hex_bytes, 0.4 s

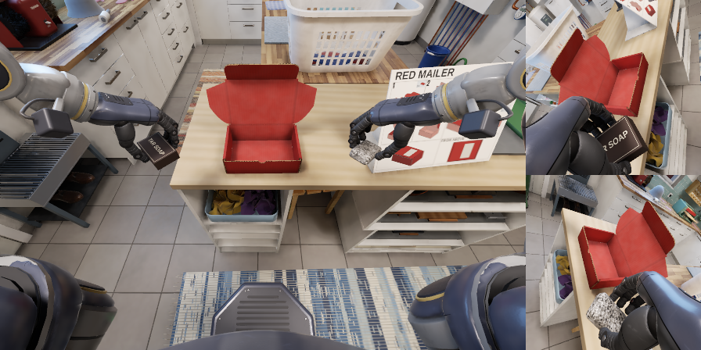R 232 312 291, 0 100 0, -75 0 67, 40, tips 16 26 124, 21 82 125, 4 81 125, -13 76 121, -28 77 109. L -226 312 292, 0 100 0, -74 -1 -67, 47, tips 16 -16 124, 21 -78 125, 4 -78 125, -12 -77 121, -28 -90 109. Base. Head 0 54. Camera 1425, 0 81 58, 100 0 0

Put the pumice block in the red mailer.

806BCD8FD7C77674E8BB980080080080080080080080080080080080080080080072250F9317F9805ADBA92800800800800800800800800800800800800800800800800800800800800
